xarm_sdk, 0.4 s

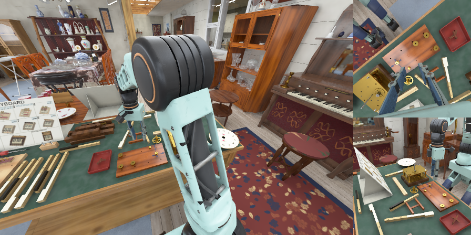R 493 121 164, 0 0 -100, 42 91 0, 42. Base. Camera 1 103 603, 76 -30 -58, -37 -93 0
arm.set_servo_cartesian([493.1, 121.1, 164.0, 180.0, 0.3, 155.4])
arm.set_gripper_position(259)
base.move(0.0, 0.0, 0.0)

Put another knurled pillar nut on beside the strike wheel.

arm.set_servo_cartesian([465.2, 192.2, 135.5, 179.9, 0.0, 167.6])
base.move(-0.2, 0.0, 0.0)
